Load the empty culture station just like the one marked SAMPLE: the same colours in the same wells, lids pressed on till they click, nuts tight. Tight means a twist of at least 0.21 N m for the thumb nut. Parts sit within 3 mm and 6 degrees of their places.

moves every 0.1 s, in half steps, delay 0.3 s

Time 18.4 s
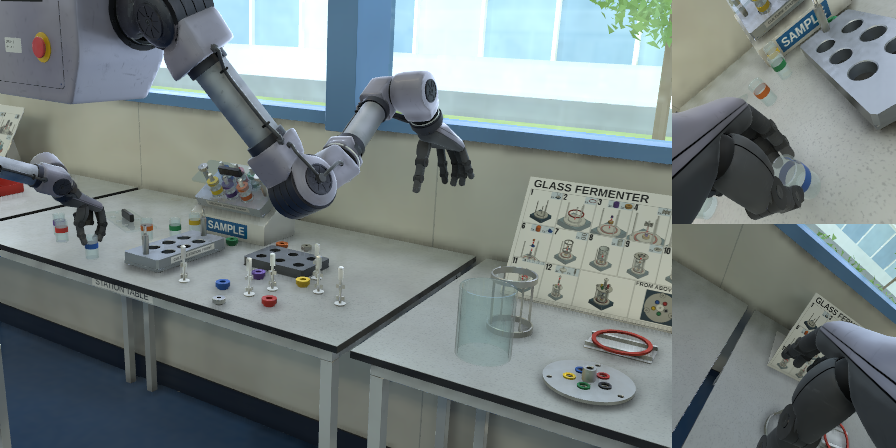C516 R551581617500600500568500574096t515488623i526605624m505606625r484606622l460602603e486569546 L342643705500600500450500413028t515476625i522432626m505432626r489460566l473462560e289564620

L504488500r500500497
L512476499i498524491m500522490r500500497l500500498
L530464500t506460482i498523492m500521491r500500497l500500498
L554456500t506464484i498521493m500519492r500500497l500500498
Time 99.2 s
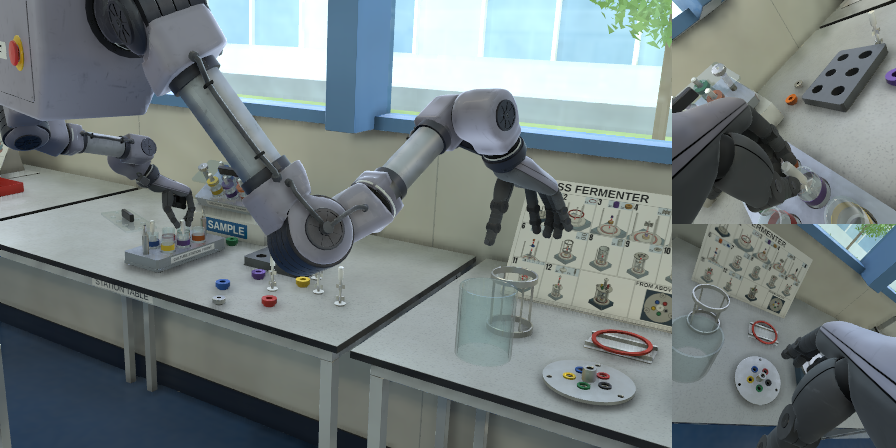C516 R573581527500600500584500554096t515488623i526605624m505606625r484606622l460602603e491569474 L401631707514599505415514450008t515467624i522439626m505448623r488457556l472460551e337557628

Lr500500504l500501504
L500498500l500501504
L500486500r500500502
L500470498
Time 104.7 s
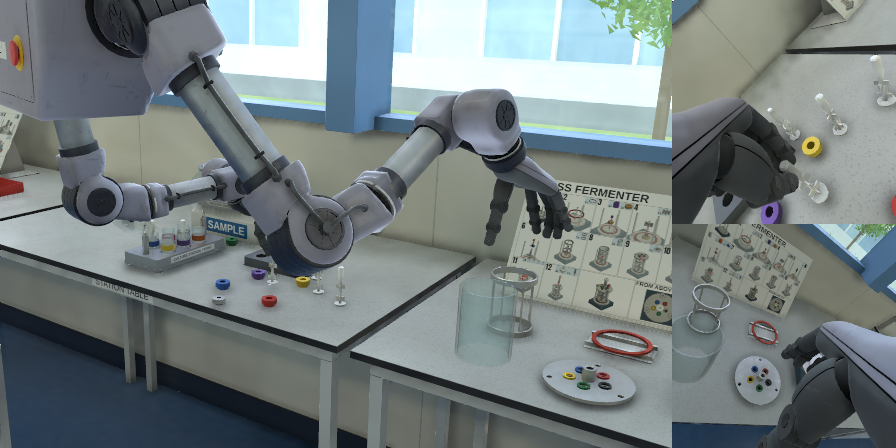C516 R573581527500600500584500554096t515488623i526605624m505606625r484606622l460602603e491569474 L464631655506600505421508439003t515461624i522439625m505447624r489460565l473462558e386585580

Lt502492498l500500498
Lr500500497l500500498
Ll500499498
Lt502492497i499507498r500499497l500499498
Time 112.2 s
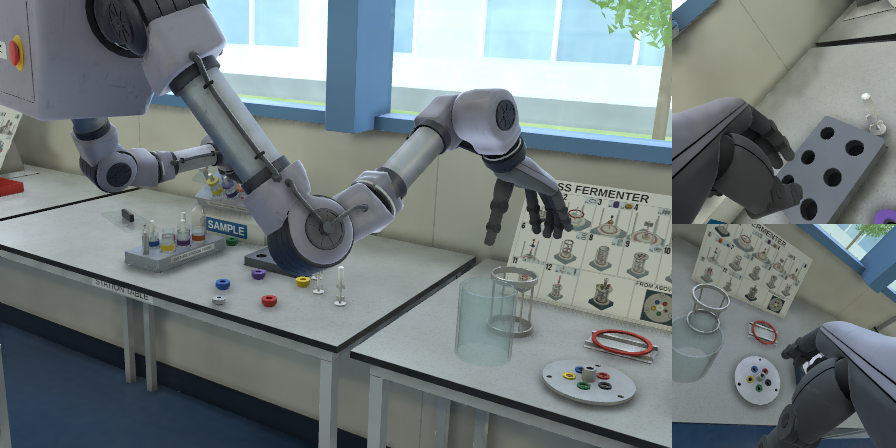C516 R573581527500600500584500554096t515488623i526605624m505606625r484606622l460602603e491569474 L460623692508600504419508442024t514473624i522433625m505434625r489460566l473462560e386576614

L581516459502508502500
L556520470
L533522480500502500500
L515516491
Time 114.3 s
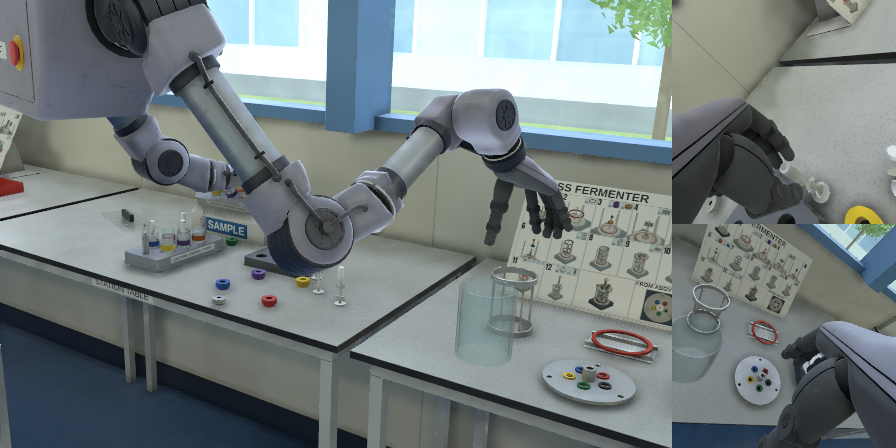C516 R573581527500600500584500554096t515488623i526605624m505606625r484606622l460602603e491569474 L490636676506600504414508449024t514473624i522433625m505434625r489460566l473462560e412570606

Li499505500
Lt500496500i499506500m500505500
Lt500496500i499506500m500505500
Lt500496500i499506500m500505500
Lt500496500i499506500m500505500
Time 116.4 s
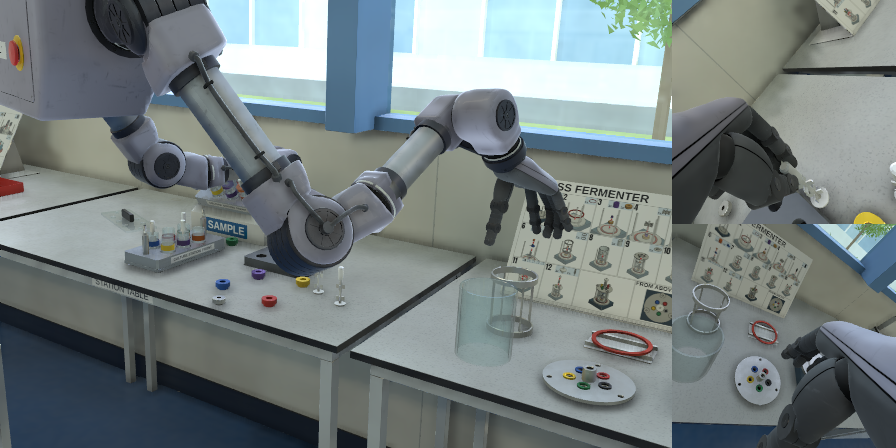C516 R573581527500600500584500554096t515488623i526605624m505606625r484606622l460602603e491569474 L490628676507600504414508450002t514463624i521443626m505450623r488459559l473462554e411571605

L425476539
L415480546500500498500
L410482548
L408484548498500498500
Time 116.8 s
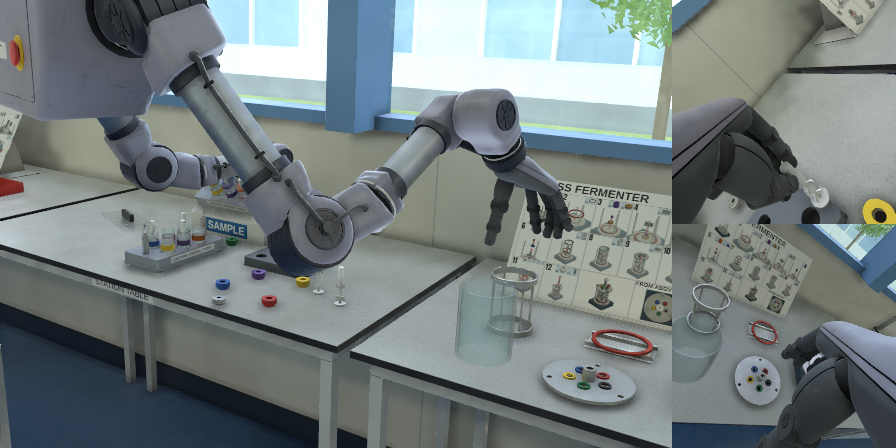C516 R573581527500600500584500554096t515488623i526605624m505606625r484606622l460602603e491569474 L484624679508600504414509450002t514463624i521443626m505450623r488458556l472461551e405574606

L408484548
L406482548498500498500
L408482548498500496500t504488496i499513495r500499500l500499500
L408480550
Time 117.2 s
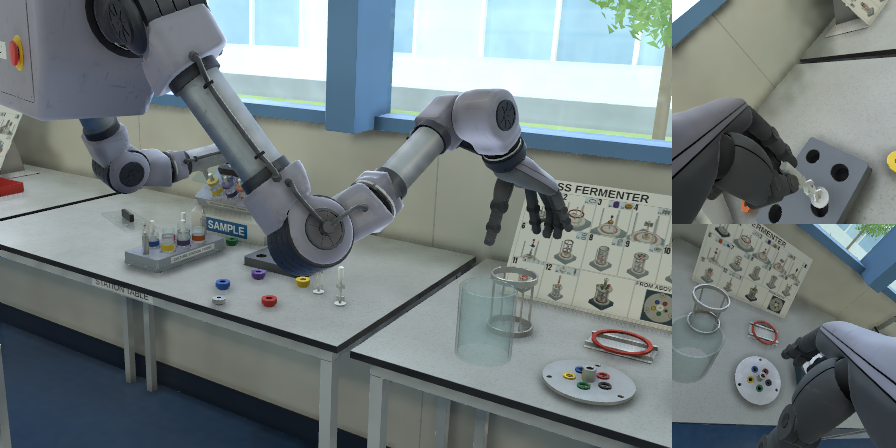C516 R573581527500600500584500554096t515488623i526605624m505606625r484606622l460602603e491569474 L468621688508600504414509450002t514463624i521443626m505450623r488458556l472461551e389575614

L408480550
L408482550500500498500
L406484550498500496500
L408486550
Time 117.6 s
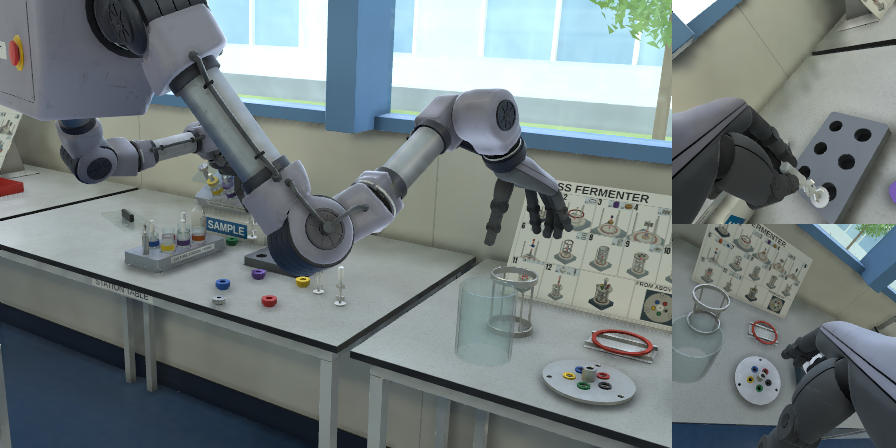C516 R573581527500600500584500554096t515488623i526605624m505606625r484606622l460602603e491569474 L445616699511599503414511450002t515464624i521443626m505450623r488457556l472460551e369572623

L406488550
L415494546500500498500
L427500539
L448510528500498498500
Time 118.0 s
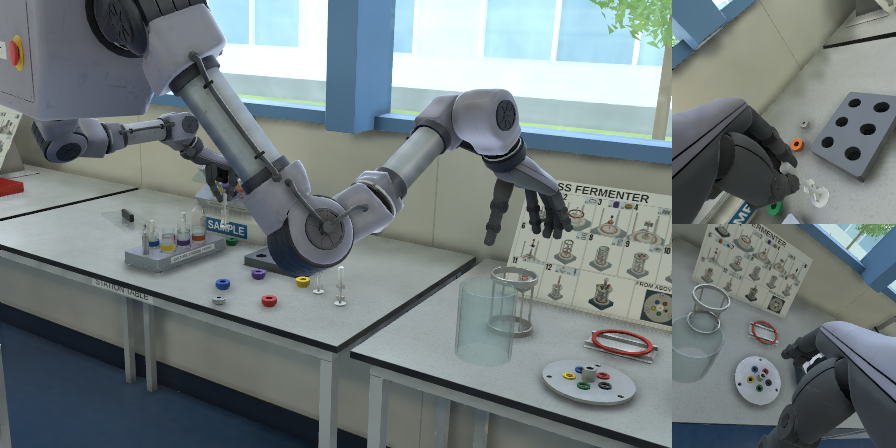C516 R573581527500600500584500554096t515488623i526605624m505606625r484606622l460602603e491569474 L426613710513599503414512450002t515464624i521443626m505450623r488457556l472460551e352562631

L469516516
L483514507
hold
hold
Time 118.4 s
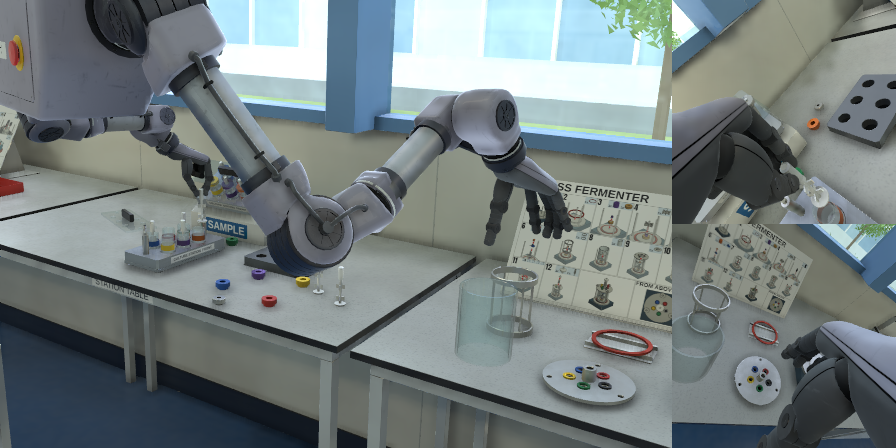C516 R573581527500600500584500554096t515488623i526605624m505606625r484606622l460602603e491569474 L411613718514599503415514450002t515464624i521443626m505450623r488457556l472460551e344554636

hold
hold
hold
L500504498
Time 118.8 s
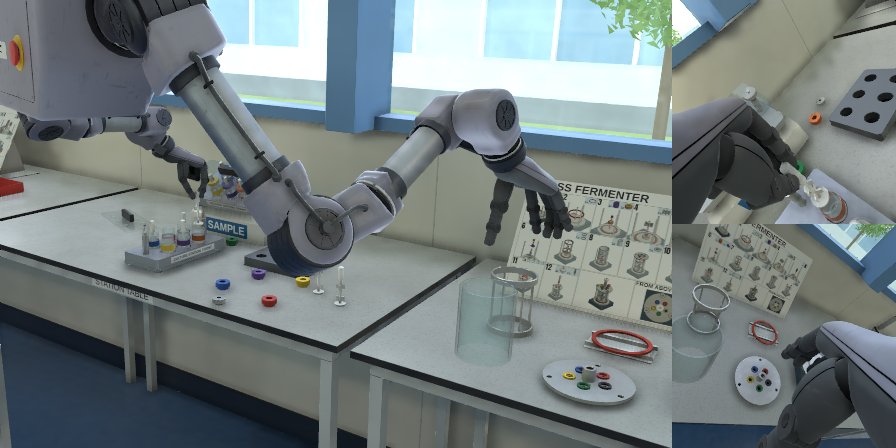C516 R573581527500600500584500554096t515488623i526605624m505606625r484606622l460602603e491569474 L409614719514599503415514449002t515464624i521443626m505450623r488457556l472460551e344554636

L500510496
L500520498
L500528500
L500538500
L500546500
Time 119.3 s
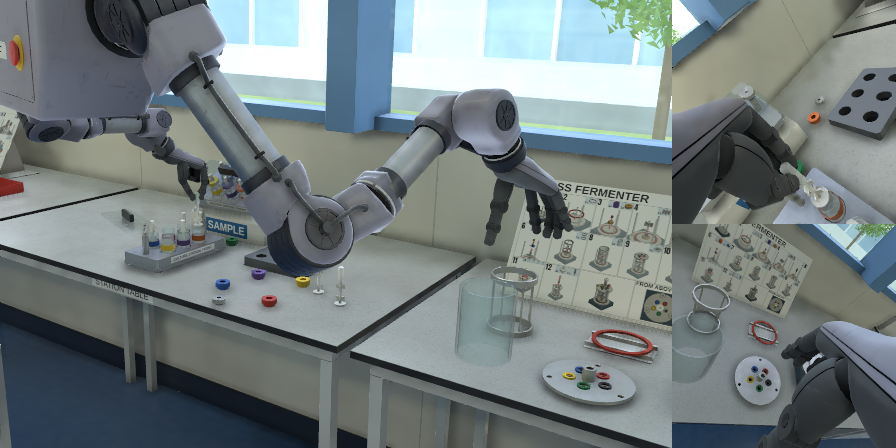C516 R573581527500600500584500554096t515488623i526605624m505606625r484606622l460602603e491569474 L409616718514599503415514449002t515464624i521443626m505450623r488457556l472460551e344554636

L502550498
L504548496
L502538498
L500524500t504487496m500499500
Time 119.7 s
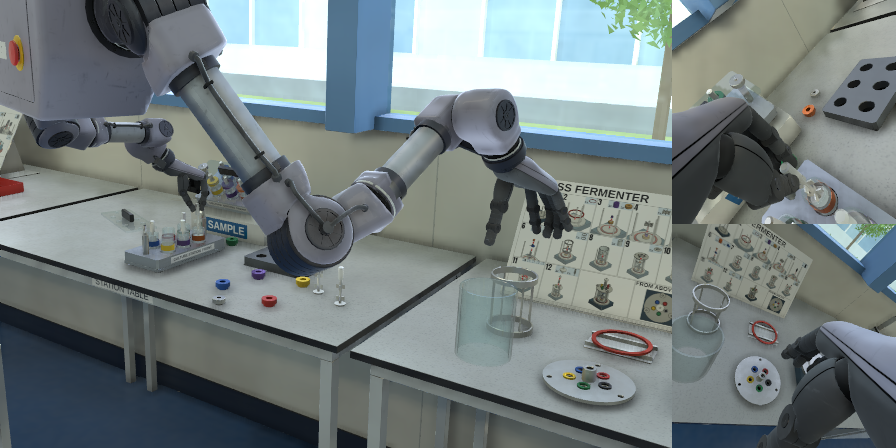C516 R573581527500600500584500554096t515488623i526605624m505606625r484606622l460602603e491569474 L409624718514599503415514449002t515464624i521443626m505450623r488457556l472460551e349557635

L500510500
L500502500
hold
hold
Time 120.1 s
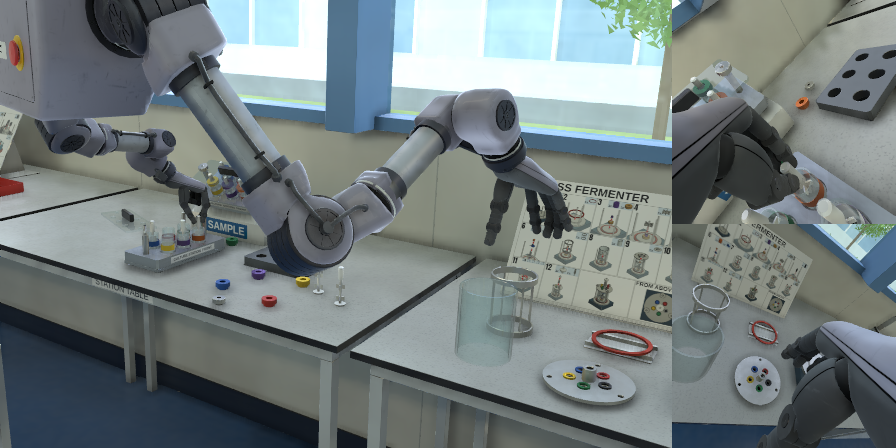C516 R573581527500600500584500554096t515488623i526605624m505606625r484606622l460602603e491569474 L409631718514599503415514449002t515464624i521443626m505449623r488457556l472460551e355560635

Lt502494498i499506498
Lt500501500i500501500
Li500499500
Lm500499500
Lt500501500i500499500m500498500
Lm500497500
Lt500505500i500495499m500493500
Lt500508500i501492499m500489502r500502505l500502504
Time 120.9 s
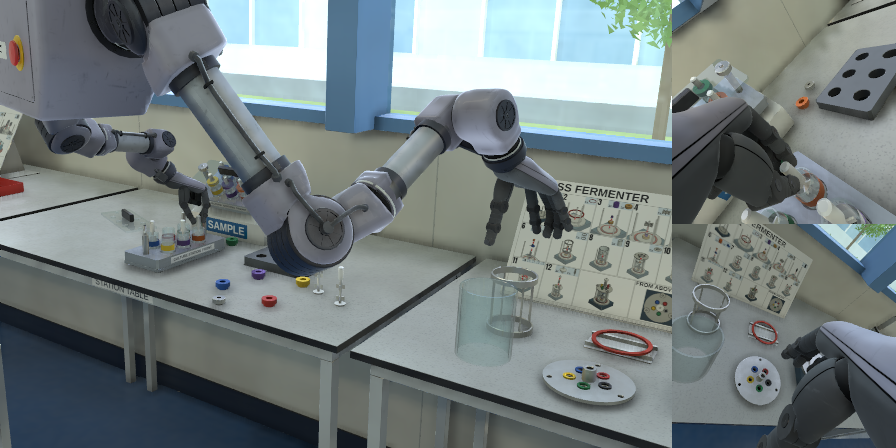C516 R573581527500600500584500554096t515488623i526605624m505606625r484606622l460602603e491569474 L409631718514599503415514449005t515465624i521441627m505449623r488457556l472460551e355560635

Lm500489502r500503506l501503505
Lt500503500r500503507l501502506
Lr500501505l500501504
Li500500499r500500504l500500503
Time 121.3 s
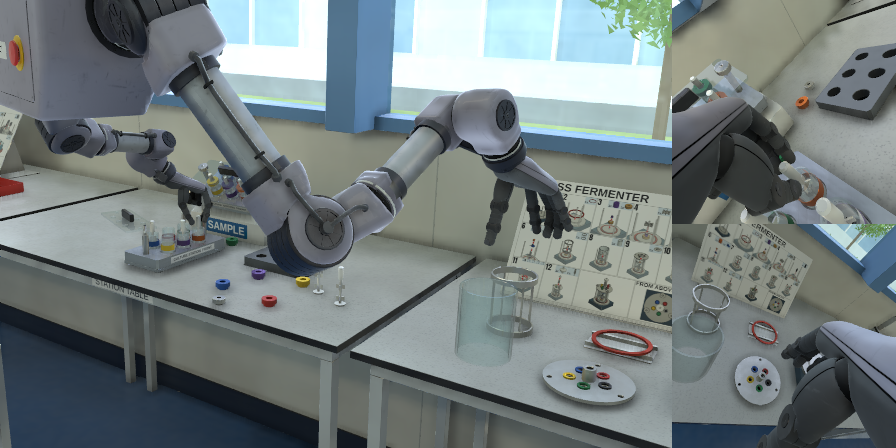C516 R573581527500600500584500554096t515488623i526605624m505606625r484606622l460602603e491569474 L409632718514599503415514449019t515471624i522435626m505439624r488458558l473461553e355560634

L500492500m500499500l500500502
L502478500500502500500
L506458496
L517442487500504500500
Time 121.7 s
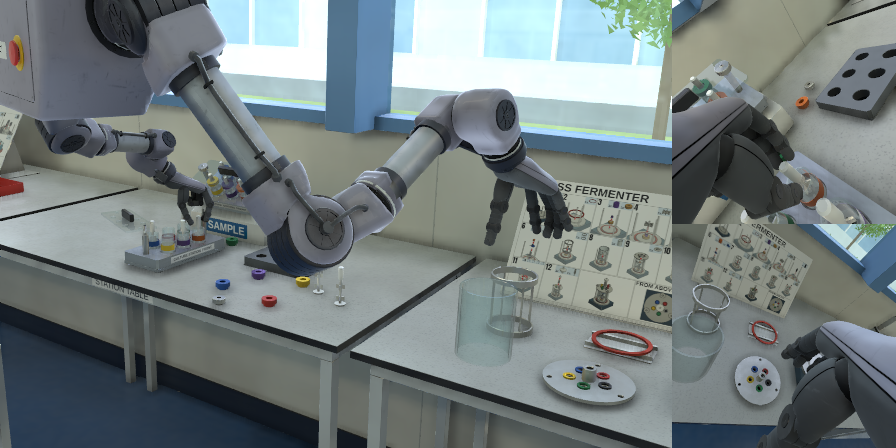C516 R573581527500600500584500554096t515488623i526605624m505606625r484606622l460602603e491569474 L409631718514599503415514449024t515473624i522433625m505434625r489460565l473463559e355560634

L536440468500510500500
L557448452500516502500
L572466441500520502500
L579486437498522500500
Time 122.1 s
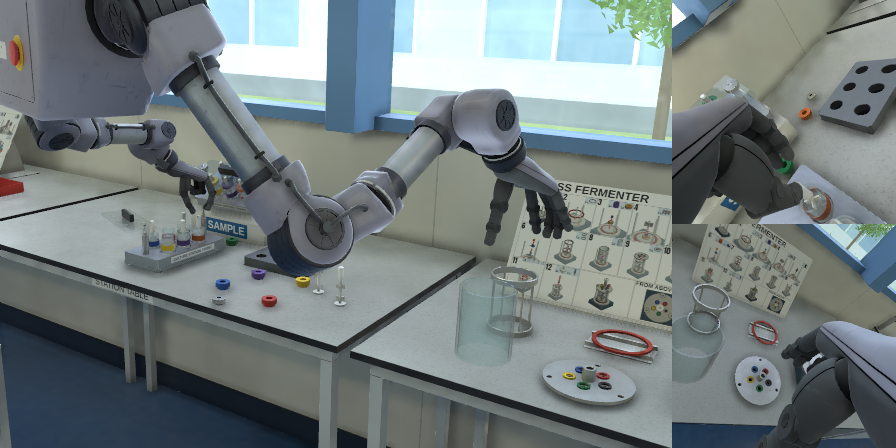C516 R573581527500600500584500554096t515488623i526605624m505606625r484606622l460602603e491569474 L412622716514599503414513452024t515473624i522433625m505434625r489460566l473462559e349558634

L581500435498524500500
L582508438500524502500
L582512438502522502500
L587516434500522502500
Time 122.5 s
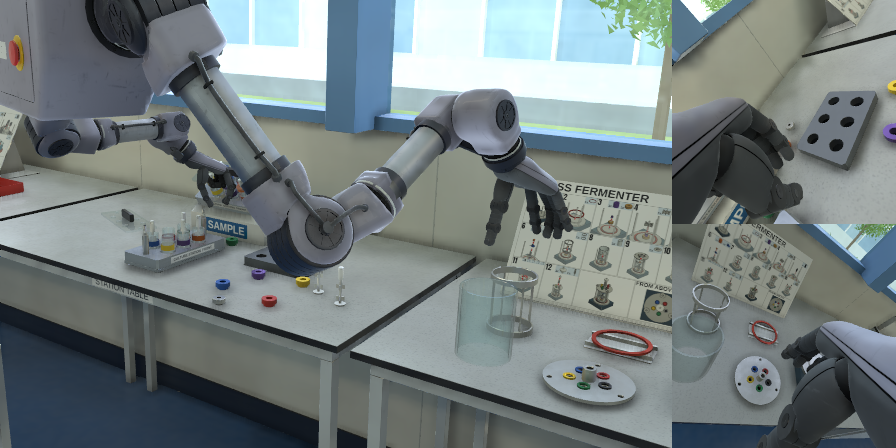C516 R573581527500600500584500554096t515488623i526605624m505606625r484606622l460602603e491569474 L427616703513599501407512465024t515473624i522433625m505434625r489460566l473462559e350561631

L587518432500524502500
L585516434500524502500
L581514435502522502500
L583514436502522502500
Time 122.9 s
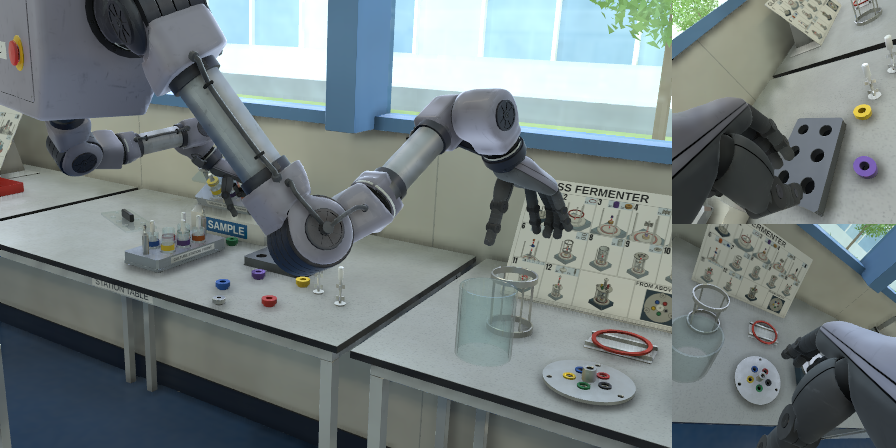C516 R573581527500600500584500554096t515488623i526605624m505606625r484606622l460602603e491569474 L445619690511599499402511481024t515473624i522433625m505434625r489460566l473462559e363569625

L585514432500522502500
L585514430500524500500
L583514432502524500500
L583516432502522502500
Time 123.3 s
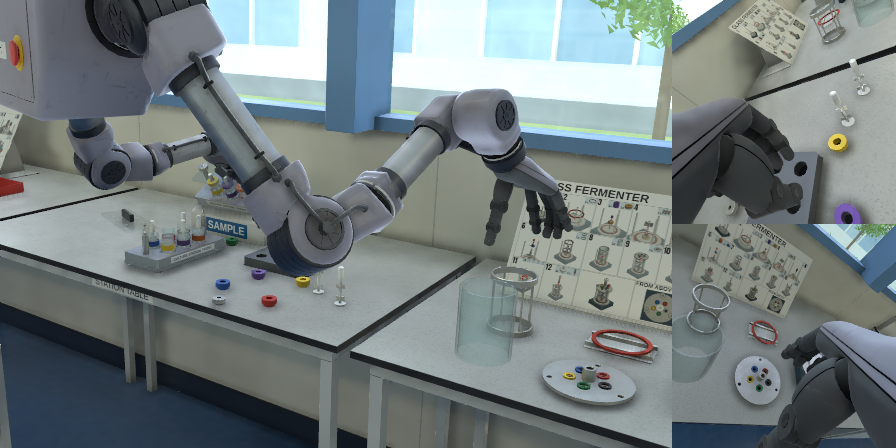C516 R573581527500600500584500554096t515488623i526605624m505606625r484606622l460602603e491569474 L463622676510600498400510498024t515473624i522433625m505434625r489460566l473462559e380575618

L580516437502520502500
L574518443502520502500
L559516456502516500500
L540516471500512500500
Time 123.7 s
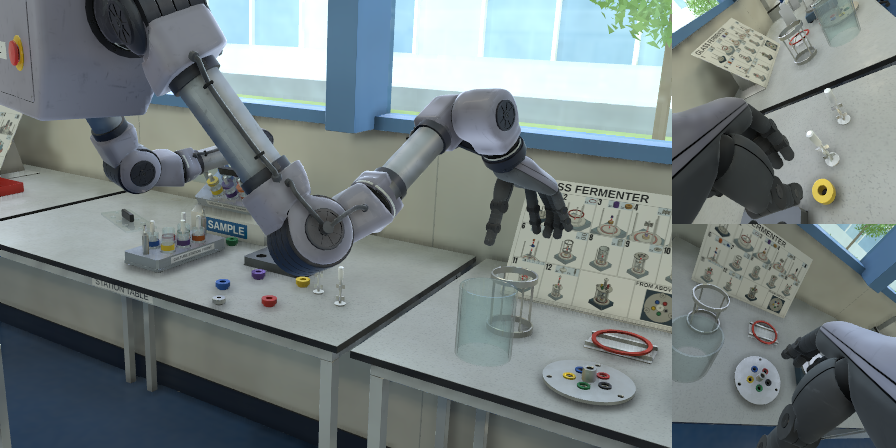C516 R573581527500600500584500554096t515488623i526605624m505606625r484606622l460602603e491569474 L480625661508600498401509515024t515473624i522433625m505434625r489460566l473462559e397575610

L521512483
L509506493500502500500
hold
hold
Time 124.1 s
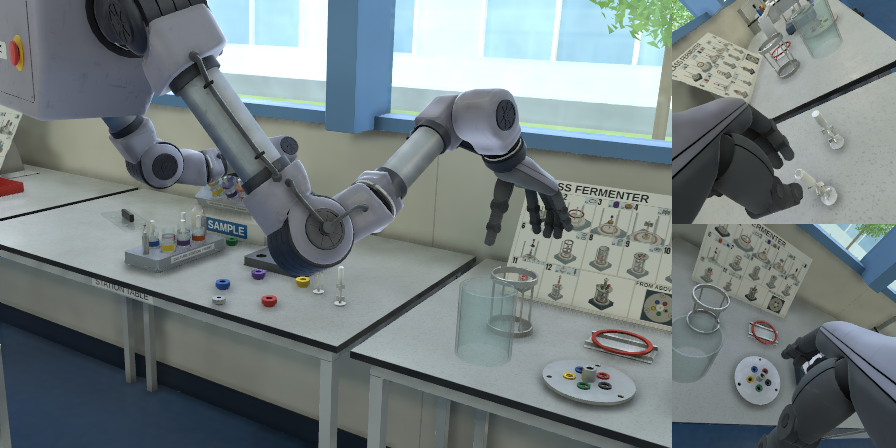C516 R573581527500600500584500554096t515488623i526605624m505606625r484606622l460602603e491569474 L492629653507600497404508526024t515473624i522433625m505434625r489460566l473462559e410572606

hold
L500510502
L500522504
L500526504
L500524502
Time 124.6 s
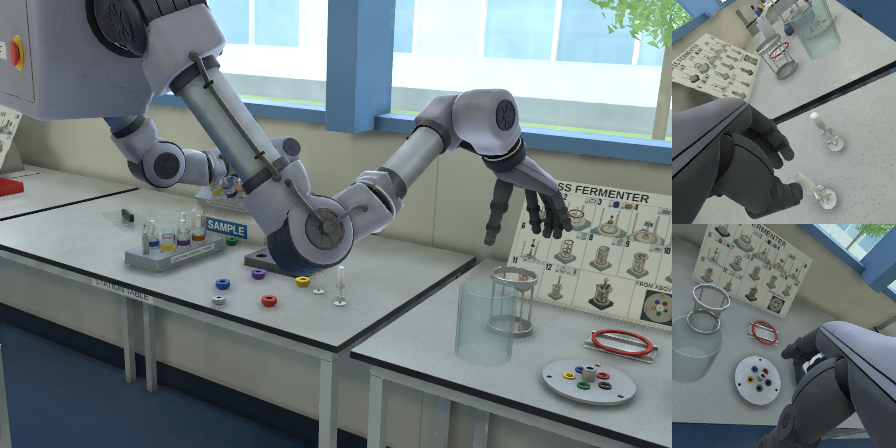C516 R573581527500600500584500554096t515488623i526605624m505606625r484606622l460602603e491569474 L492629652508600498404508526024t515473624i522433625m505434625r489460566l473462559e411571605

L500518500
L500512500
hold
L500502500
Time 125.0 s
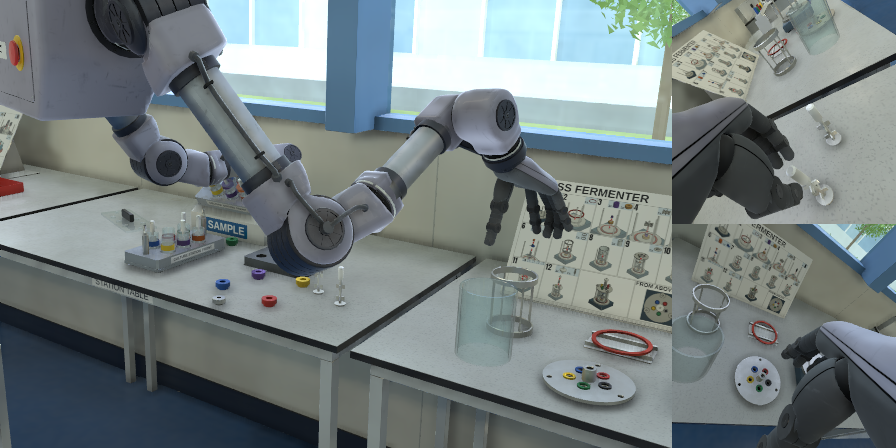C516 R573581527500600500584500554096t515488623i526605624m505606625r484606622l460602603e491569474 L492634653507600497404508526024t515473624i522433625m505434625r489460566l473462559e412570607

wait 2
Lt500496500i500502500m500503500
Lt500495500i500503500m500504500
Lt500495500i500503500m500504500
Lt500496500i500503500m500504500
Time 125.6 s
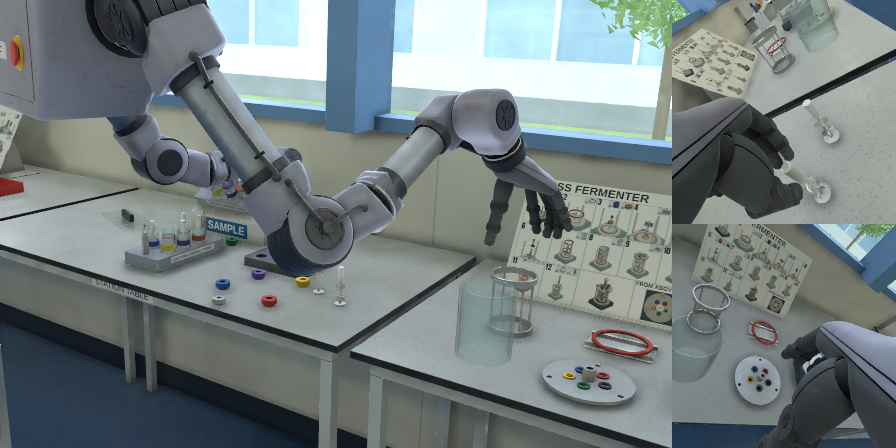C516 R573581527500600500584500554096t515488623i526605624m505606625r484606622l460602603e491569474 L492636653508600498404508526024t515473624i522433625m505434625r489460566l473462559e412570607

Lt500496500i500503500m500504500
Lt500496500i500503500m500504500
Lt500496500i500503500m500505500
Lt500496500i500504500m500505500
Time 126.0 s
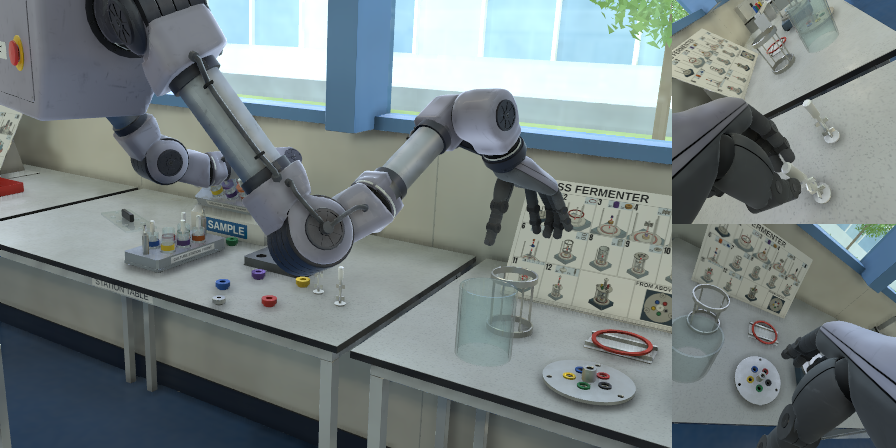C516 R573581527500600500584500554096t515488623i526605624m505606625r484606622l460602603e491569474 L492636653508600498404508526015t515467624i522436625m505438625r489460566l473462559e412570607

Lt500495500m500505500
Lt500501500i500499500m500505500
L500498500t501497499i500501500m500500499
L500496500t501492497i500504498m500501498r500500499l500500499
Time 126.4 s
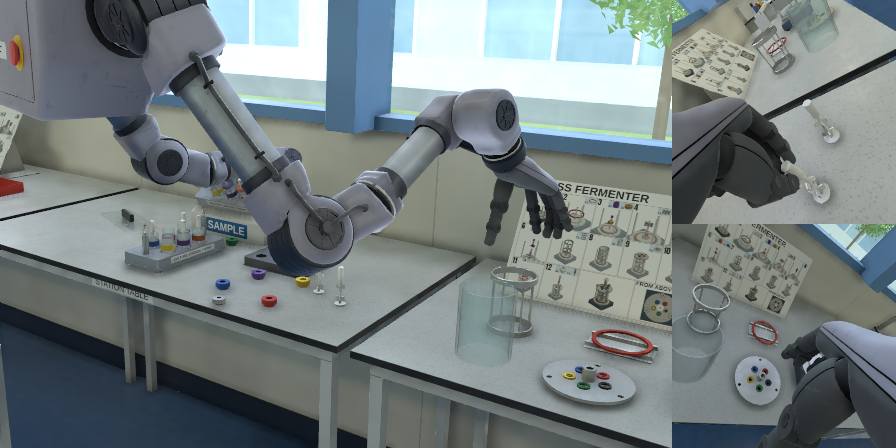C516 R573581527500600500584500554096t515488623i526605624m505606625r484606622l460602603e491569474 L492635653508600498404508526007t515463625i522440625m505444625r489460566l473462559e412570607

L500486500t502487496i499507498m500503498r500500497l500500497
L498474500t502487496i499508498
L498466500t502489496i499508498r500500497l500500497
L498466500i499510497m500502499r500500497l500500498
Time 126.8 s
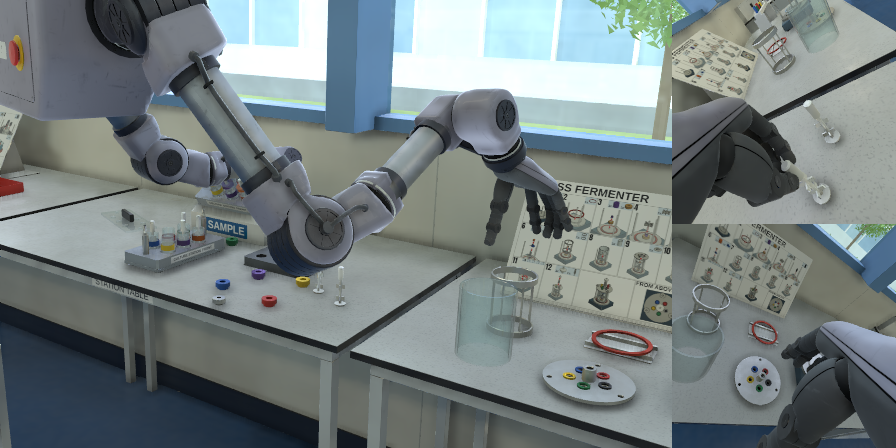C516 R573581527500600500584500554096t515488623i526605624m505606625r484606622l460602603e491569474 L492635653508600498404508526004t515462624i522439625m505447624r489460565l473462559e412570607

L500474502t502490497i499511497l500500498
Lr500500497l500500498
hold
L500500500t503489496m500502499r500499497l500499498
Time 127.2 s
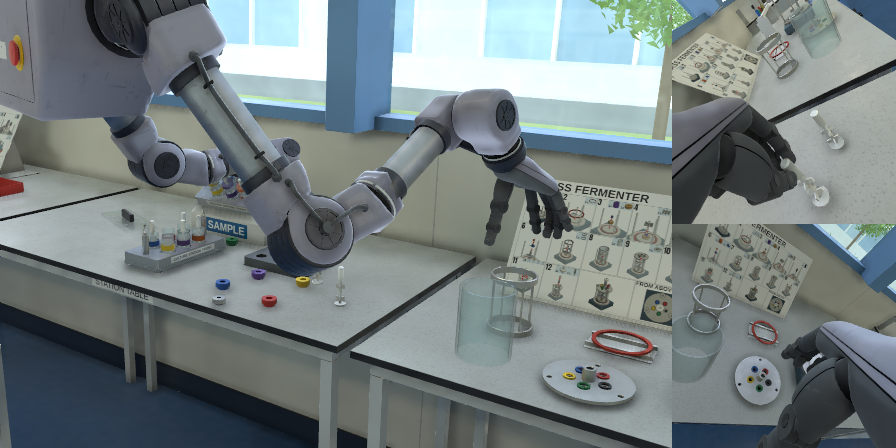C516 R573581527500600500584500554096t515488623i526605624m505606625r484606622l460602603e491569474 L492629653508600498404508526000t514459624i522438626m505450623r489460561l473462555e410571606

hold
L490494503
L473484512r500499499l500499499
L450480523
